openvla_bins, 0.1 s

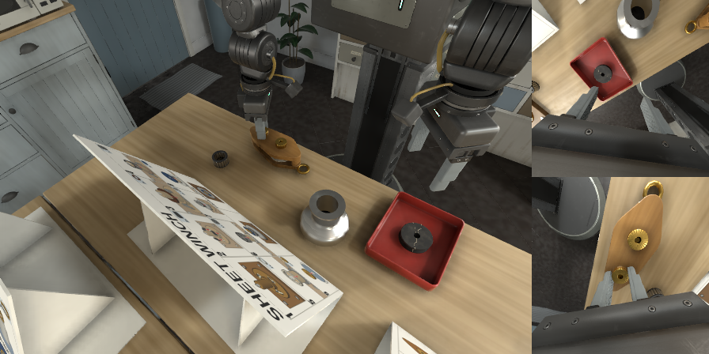R -9 -119 726, 8 63 77, -14 78 -62, 27. L 262 -23 472, 8 62 78, -9 -77 63, 76. Base. Camera 546, -8 -63 -78

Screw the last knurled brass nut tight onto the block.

128 128 128 131 154 161 0 128 128 128 128 128 128 176 128 128 128
